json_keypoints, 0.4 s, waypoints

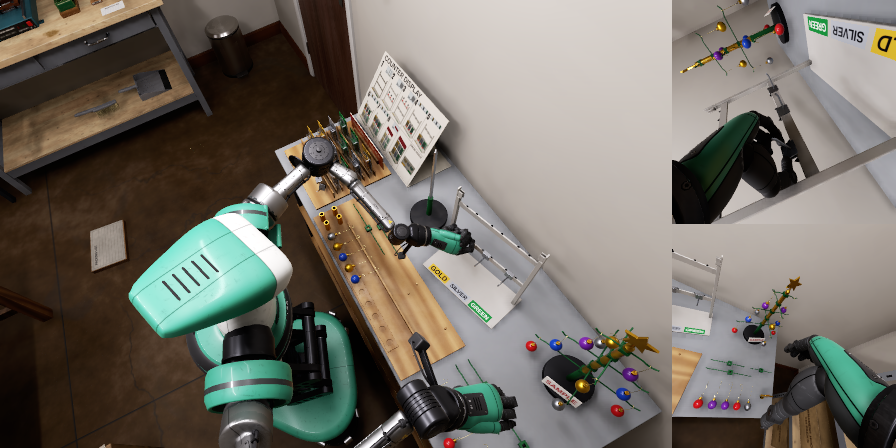R 505 -310 434, 0 0 -100, 100 0 0, 96, tips 15 -12 123, 21 106 124, 4 106 125, -13 107 122, -28 104 102. L 673 178 165, 81 50 -30, -52 85 1, 10, tips 19 -30 106, 18 -64 109, 7 -46 63, -10 -43 56, -22 -42 51. Base. Camera 354 -392 1301, -5 51 -86, 98 -12 -13
{"right": {"points": [505.0, -310.0, 553.6, 447.2, -309.9, 433.5, 563.2, -309.9, 433.7], "thumb": [14.9, -12.0, 123.1], "index": [21.1, 105.6, 124.2], "middle": [3.9, 106.3, 125.3], "ring": [-12.5, 106.7, 121.6], "little": [-28.2, 104.4, 102.2]}, "left": {"points": [575.6, 117.2, 201.7, 664.8, 190.4, 165.5, 680.6, 164.7, 165.1], "thumb": [18.5, -29.5, 106.5], "index": [18.0, -63.8, 109.1], "middle": [6.5, -45.6, 62.6], "ring": [-10.3, -43.4, 56.0], "little": [-21.7, -41.6, 50.9]}, "base": [0.0, 0.0, 0.000]}

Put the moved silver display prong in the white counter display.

{"right": {"points": [505.9, -309.3, 553.3, 448.1, -309.3, 433.3, 564.1, -309.3, 433.4]}, "left": {"points": [572.1, 115.4, 186.4, 665.9, 185.2, 157.6, 676.4, 168.2, 157.3], "thumb": [18.8, -38.8, 101.4], "index": [19.7, -53.1, 104.1], "ring": [-10.6, -42.9, 56.5], "little": [-21.3, -41.6, 50.9]}, "base": [0.1, 0.1, 0.000]}
